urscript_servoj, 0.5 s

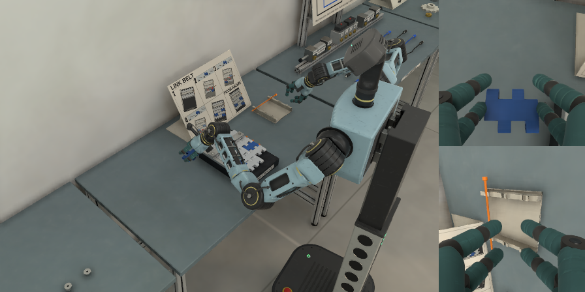R joints 45 94 -68 127 -136 49 64, 456 -391 124, 56 -10 -82, -81 15 -57, 20, tips 19 -18 131, 19 17 131, -19 18 131, -19 -18 131. L joints 35 22 -34 90 13 -75 126, 641 190 117, 64 5 -76, 7 -100 0, 43, tips 19 30 131, 19 -29 131, -19 -36 132, -19 36 132. Torso joints 787. Base. Camera -188 1208 1327, 41 -62 -67, -83 -55 0
servoj([0.7795, 1.6379, -1.1915, 2.2127, -2.3664, 0.8480, 1.1105]) # right
rq_move(210) # right
set_thumb([0.019, -0.018, 0.131]) # right
set_index([0.019, 0.017, 0.131]) # right
set_middle([-0.019, 0.018, 0.131]) # right
set_ring([-0.019, -0.018, 0.131]) # right
servoj([0.6072, 0.3854, -0.5872, 1.5696, 0.2293, -1.3054, 2.2022]) # left
rq_move(157) # left
set_thumb([0.019, 0.030, 0.131]) # left
set_index([0.019, -0.029, 0.131]) # left
set_middle([-0.019, -0.036, 0.132]) # left
set_ring([-0.019, 0.036, 0.132]) # left
set_torso([0.787])
set_base([0.000, 0.000, 0.0000])

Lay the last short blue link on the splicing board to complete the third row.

servoj([0.7794, 1.6366, -1.1915, 2.2115, -2.3669, 0.8482, 1.1104]) # right
rq_move(209) # right
set_index([0.019, 0.018, 0.131]) # right
servoj([0.4613, 0.3372, -0.7532, 1.9259, 0.0896, -1.5113, 2.3556]) # left
set_index([0.019, -0.030, 0.131]) # left
set_middle([-0.019, 0.008, 0.116]) # left
set_ring([-0.019, -0.008, 0.116]) # left
set_base([0.000, 0.000, 0.0001])
